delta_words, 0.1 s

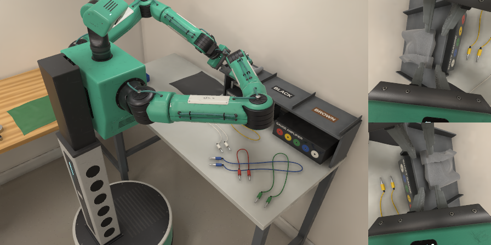R 286 802 1321, 32 73 61, 60 -65 47, 24. L 228 802 1389, 66 72 19, -58 66 -48, 25. Base. Camera 1891, 0 64 77, 100 0 0

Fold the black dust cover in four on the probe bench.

R left 7 up 14 near 10 tipnear 2 cw 1 tipleft 2 open 2 L left 14 up 14 near 2 tipnear 1 ccw 1 tipleft 2 open 1 B500500500
